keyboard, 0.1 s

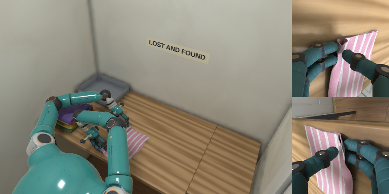R -201 1052 821, 55 77 -32, -66 64 39, 7, tips 0 -12 143, 12 13 145, -12 12 145. L -87 1053 1012, 55 77 -32, 66 -64 -39, 7, tips 0 11 143, 12 -12 145, -12 -13 145. Base. Camera 1885, 2 63 78, 100 -4 0

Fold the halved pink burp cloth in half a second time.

R> z26 thumb 0 1 1 L> z26 thumb 0 -1 0
